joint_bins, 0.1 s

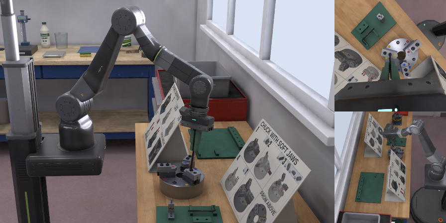R joints 22 42 76 -9 64 -69, 526 -292 185, -9 -12 -99, -78 63 -1, 5. Torso joints 525. Base. Camera 332 -1647 805, 6 94 -33, 100 -6 1

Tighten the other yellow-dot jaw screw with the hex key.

128 128 129 128 127 128 1 128 128 128 128
